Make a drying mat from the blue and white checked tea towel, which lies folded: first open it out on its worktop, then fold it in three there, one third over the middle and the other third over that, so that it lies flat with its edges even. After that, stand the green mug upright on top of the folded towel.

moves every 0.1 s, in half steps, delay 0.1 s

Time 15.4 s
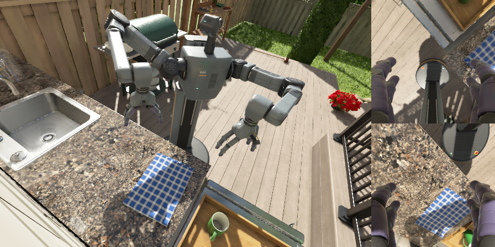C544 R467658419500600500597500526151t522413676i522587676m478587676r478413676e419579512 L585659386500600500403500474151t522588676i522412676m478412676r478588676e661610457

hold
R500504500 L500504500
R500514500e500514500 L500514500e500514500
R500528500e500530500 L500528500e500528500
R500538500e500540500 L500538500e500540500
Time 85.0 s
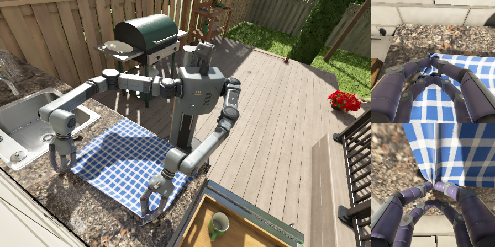C544 R375707370482593468586500449000t522491676i522510676m478506677r478494677e405654495 L487705321463569437414500551000t522504676i522486676m478495677r478508676e585658440

hold
hold
L504500495t500476486i500535481m500535478r500466479
R498500501 L510500493t500489492i500522489m500520487r500479488
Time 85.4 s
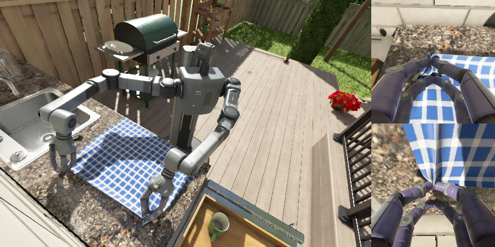C544 R375707370481593468586500449000t522491676i522510676m478506677r478494677e405654496 L487705321463568437414500551000t522504676i522486676m478495677r478508676e585658440

L512500494t500513498i500497497m500491497r500507497
L512500494t500529500i500479500m500472500r500525500
L510498493t500528500i500473501m500470501r500528501
L507498496t500520501i500479502m500475502
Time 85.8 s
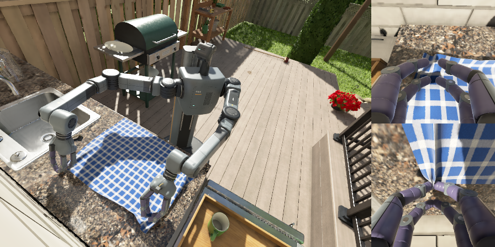C544 R375707370481593468586500449000t522491676i522510676m478506677r478494677e405654496 L490705319463568437414500550040t522530676i522471675m478474676r478527676e586659439

L507500496t500507500i500492501m500489500
L509500495m500497500
L509500495
L509500495
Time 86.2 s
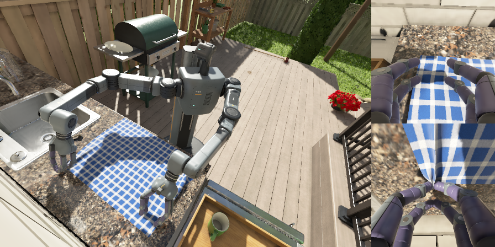C544 R375707370481593468586500449000t522491676i522510676m478506677r478494677e405654496 L492705318463568437414500550055t522537676i522463676m478463676r478536676e587659439

L509500495
L509500495
L509500495
L509500495
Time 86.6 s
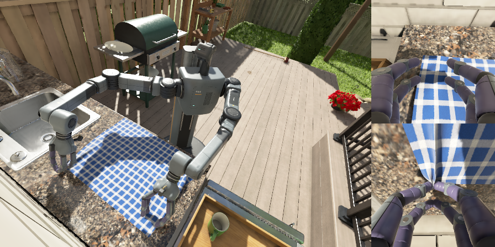C544 R375707370481593468586500449000t522491676i522510676m478506677r478494677e405654496 L493705317463568437414500550055t522537676i522463676m478463676r478536676e587659439

L509500495
L509496495498500501500
L515480494493500504500
Re500498500 L520466492488500506500e547500491
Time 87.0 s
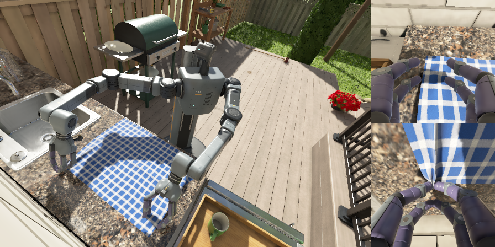C544 R375707370481593468586500449000t522491676i522510676m478506677r478494677e405654496 L496703316462566435414500550055t522537676i522463676m478463676r478536676e591659438

L517464480484500508500
L506470468483500511500
L500474460483500511500
L496478462482500509500
